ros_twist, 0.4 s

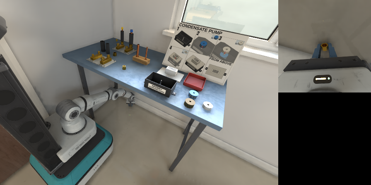R 782 3 20, 19 13 -97, -56 83 1, 25. Camera -177 -624 1222, 67 36 -64, 54 -84 9

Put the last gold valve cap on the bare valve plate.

twist: {linear: {x: -0.004, y: -0.003, z: 0.017}, angular: {x: 0.00, y: 0.00, z: 0.00}}
gripper: {position: 0.022}
